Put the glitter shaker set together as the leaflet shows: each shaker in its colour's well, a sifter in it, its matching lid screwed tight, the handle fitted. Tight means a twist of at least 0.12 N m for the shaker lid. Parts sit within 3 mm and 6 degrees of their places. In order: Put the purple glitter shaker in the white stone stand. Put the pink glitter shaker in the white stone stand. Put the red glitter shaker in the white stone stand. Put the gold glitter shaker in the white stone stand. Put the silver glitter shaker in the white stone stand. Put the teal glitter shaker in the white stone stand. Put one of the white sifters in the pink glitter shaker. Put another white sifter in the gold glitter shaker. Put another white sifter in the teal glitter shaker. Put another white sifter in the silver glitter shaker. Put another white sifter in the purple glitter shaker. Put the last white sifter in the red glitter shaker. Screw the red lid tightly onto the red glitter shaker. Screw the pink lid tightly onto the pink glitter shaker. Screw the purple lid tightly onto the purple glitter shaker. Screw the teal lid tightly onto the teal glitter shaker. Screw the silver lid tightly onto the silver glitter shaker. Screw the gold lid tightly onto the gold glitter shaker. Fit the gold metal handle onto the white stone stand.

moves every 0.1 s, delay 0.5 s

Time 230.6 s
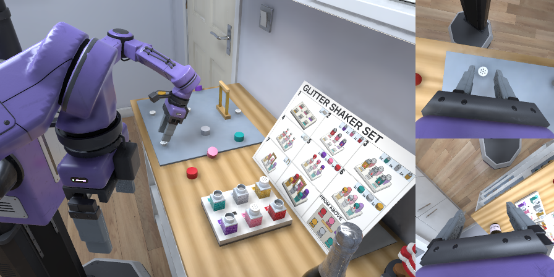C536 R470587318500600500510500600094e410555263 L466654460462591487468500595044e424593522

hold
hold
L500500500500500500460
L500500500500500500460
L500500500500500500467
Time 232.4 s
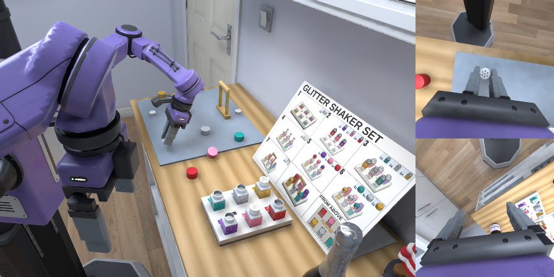C536 R470587318500600500510500600094e410555263 L472652450461591488469500595023e442585518

L549490422e554490428
L549495423e547498426
L546499426e539502426
L541503432499499499500e531507429
L532509446
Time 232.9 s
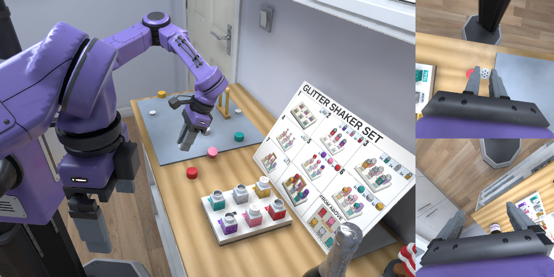C536 R470587318500600500510500600094e411555263 L489640423461591488469499595023e470572497

L522513462
L513512479
hold
hold
hold
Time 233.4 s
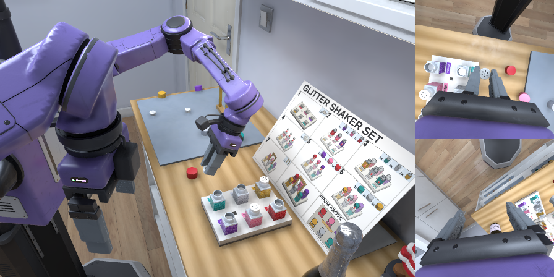C536 R470587318500600500510500600094e410555263 L507638394460591488469499595023e485572468

L500500500
hold
L500501499
L499502499
L499504499
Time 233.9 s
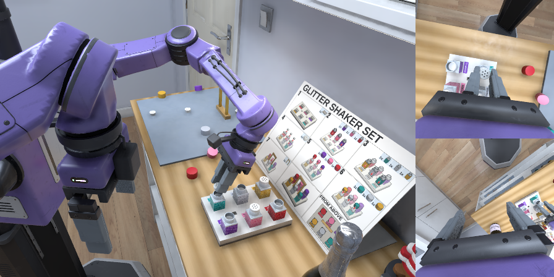C536 R470587318500600500510500600094e410555263 L511642386461591487468500595023e487575462

L498504499
L499505499
L499505499
L499505499
L499505499
L500506500
L500507500
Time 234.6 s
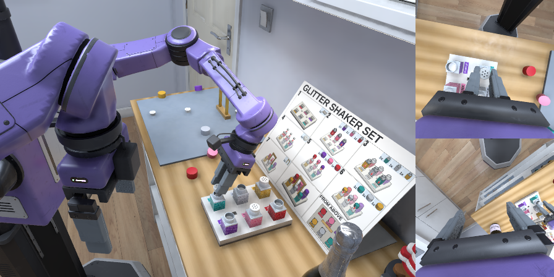C536 R470587318500600500510500600094e410555263 L511643386461591487468500595023e487575462

L500506501
hold
hold
hold
hold
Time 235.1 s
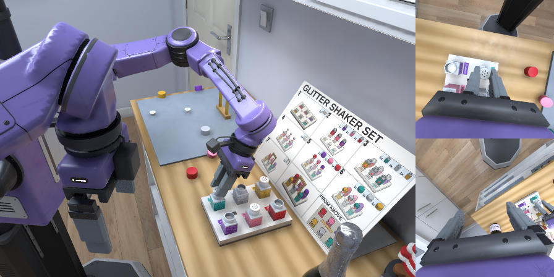C536 R470587318500600500510500600094e410555263 L511645385461591487468500595023e487576462

L500500500500500500515
L500500500500500500514
hold
hold
L500494500
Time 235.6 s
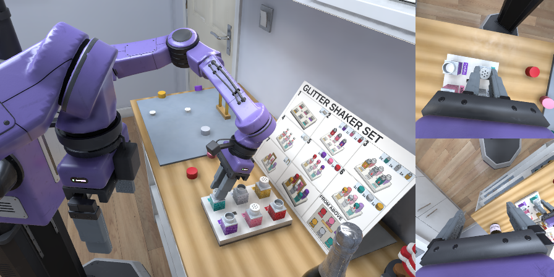C536 R470587318500600500510500600094e410555263 L511646386461591487468500595023e487576462

L500485501
L502478511500498500507e496490511
L504476527500496499500e492489526
L507479547501494498500e487490541
L510485564501492498500e481492553
L512489575501490498500e476494557
L513491580501488498500e472497558
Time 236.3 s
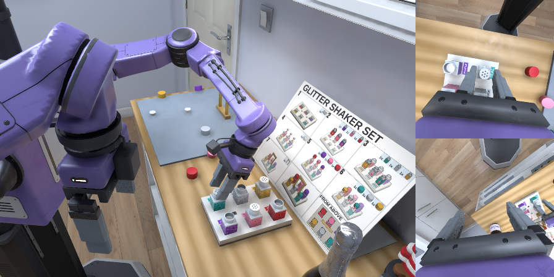C536 R470587318500600500510500600094e410555263 L511644386462591487468500595037e487574462

L514490582502488498500e469498554
L516489584502487498500e467500550
L517489587502487497500e466502546
L517491590502486497500e465503542
L516491592503486497500e465505538
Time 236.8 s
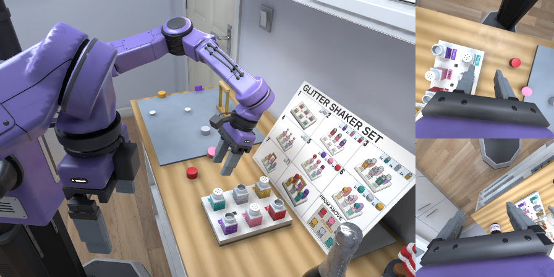C536 R470587318500600500510500600094e410555263 L514637406466593484459500591044e480571482

L515489591503486498500e467506532
L515487590503486498500e473506525
L516488590503486498500e476506520
L517489590504486497500e482505515
L517491590504486498500e486504510
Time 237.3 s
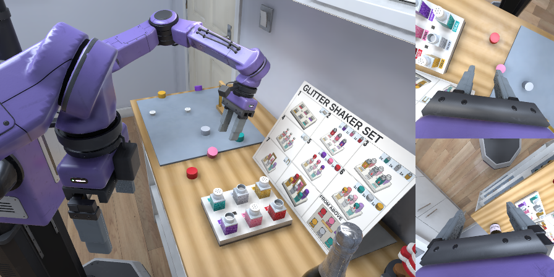C536 R470587318500600500510500600094e410555263 L521633440473594480443501582044e466572501

L517491588504486498500e494503505
L518491586504487498500
L517496579503488498500
L514505568503489498500
L510522552503490498500
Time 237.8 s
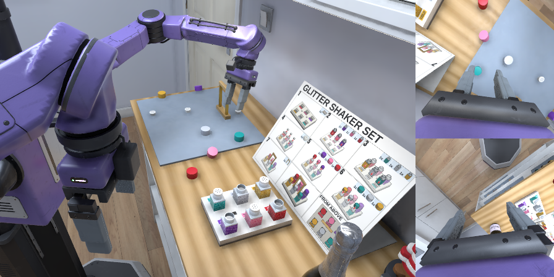C536 R470587318500600500510500600094e410555263 L528628475480596479428501570044e457574509

L507541536503491498500
L505556522503492498500
L505566511503492499500e503522500
L504563505503492499500e503521500
L503552502503494499500e503519500
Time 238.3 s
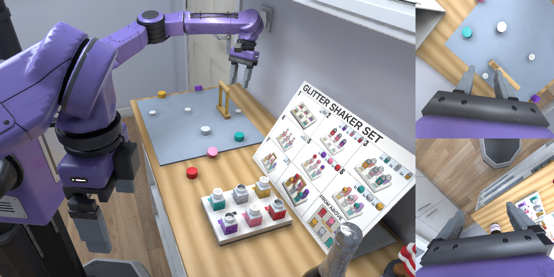C536 R470587318500600500510500600094e410555263 L534627506486597479418500557044e459575508

L502535501502496499500e500513500
Le500507500
L500508500
hold
hold
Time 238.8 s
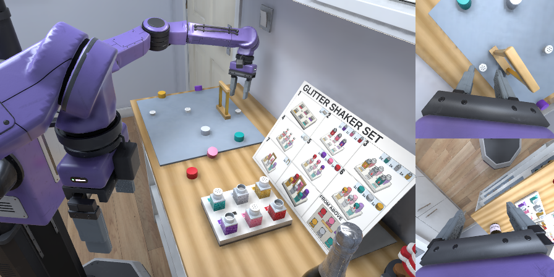C536 R470587318500600500510500600094e410555263 L536648514489597480412500547044e460583508

hold
L501507500
L502513500
L501517500
L501516500
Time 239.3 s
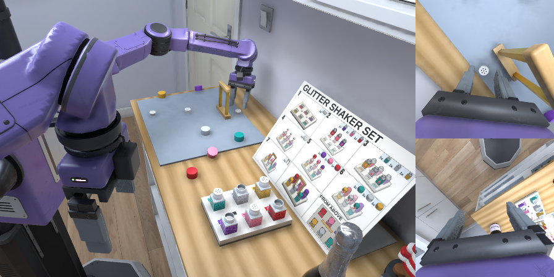C536 R470587318500600500510500600094e410555263 L537655514490598481410500544044e461585508

L500511500
hold
hold
L500500500500500499460
L500500500500500500460
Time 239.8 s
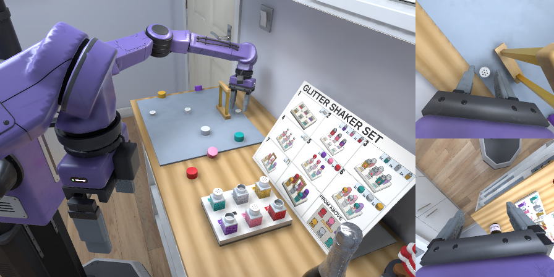C536 R470587318500600500510500600094e410555263 L537659514490598481410500545044e462586507

L500500500500500500460
hold
hold
hold
L500500500500500500476
hold
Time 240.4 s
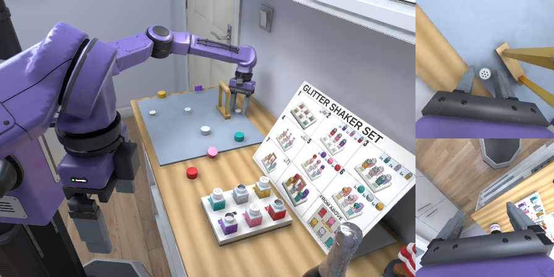C536 R470587318500600500510500600094e410555263 L537661514491598481410500545044e462587507

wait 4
L499488500
L499475501
L497456500
L496443498
L496439489
L496444478
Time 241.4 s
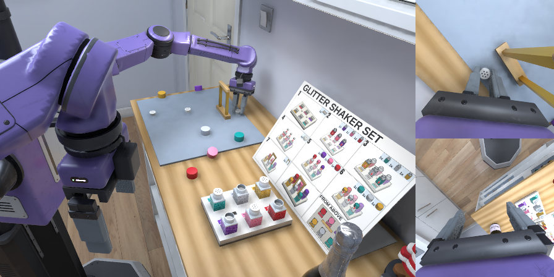C536 R470587318500600500510500600094e410555263 L537661514490598482410500545023e462586507

L496457461e488488505
L495469445
L494479431
L494485421
L495491414
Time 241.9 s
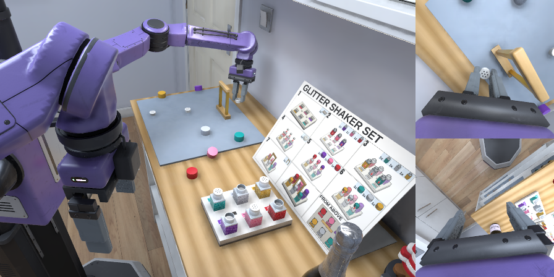C536 R470587318500600500510500600094e411555263 L536643513491598482410500544023e458579509

L497494412e512490489
L495498413e516490486
L493500416e517492485
L493501416e520490481
L494503415e525489475
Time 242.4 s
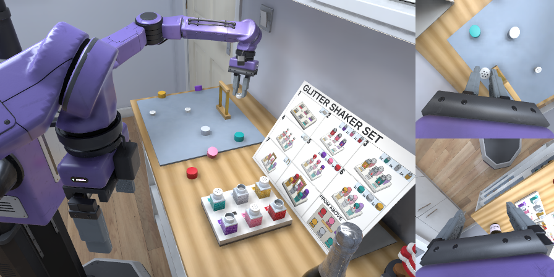C536 R470587318500600500510500600094e411555263 L534632489491598482410500545023e456575510

L493507413e527489471
L492512413e529491467
L492514414e530493463
L493515417e530495459
L494515418e530497455
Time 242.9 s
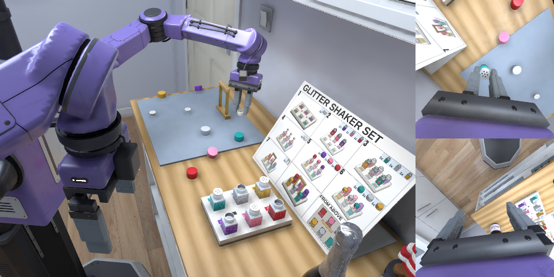C536 R470587318500600500510500600094e410555263 L532631456491598482410499545023e463571503

L494517420e529500452
L495518424e526502451
L496518430e523505452
L497515444
L497512458
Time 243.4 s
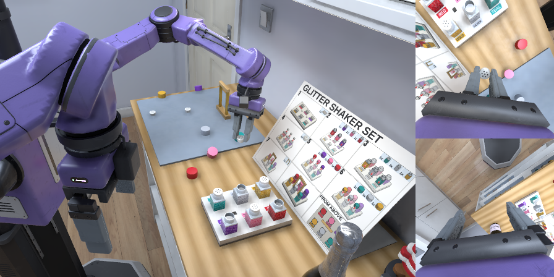C536 R470587318500600500510500600094e410555263 L529635423490598482410499545023e475568488

L498507475
L499504487
hold
hold
hold
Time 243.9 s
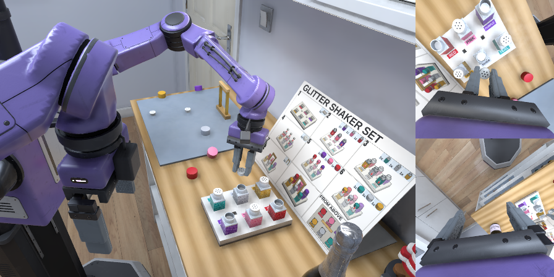C536 R470587318500600500510500600094e410555263 L528641396490598482411499545023e484569470

hold
L500502500
L500505500
L500506500
L500506500
